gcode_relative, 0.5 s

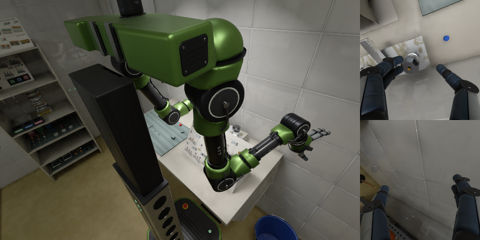R 539 -436 294, 78 -37 -50, 51 -9 86, 126, tips 0 -75 146, 12 74 147, -12 74 147. L 587 235 178, -2 -4 -100, 42 91 -4, 67, tips 0 43 145, 12 -42 146, -12 -42 147. Base. Camera -224 -472 939, 48 63 -61, 73 -67 -12

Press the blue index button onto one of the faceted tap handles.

T1 G91 G1 X0.0 Y0.3 Z0.1
T2 G91 G1 X-3.3 Y79.7 Z-82.1 A-0.5 B0.3 C14.7 S67.4
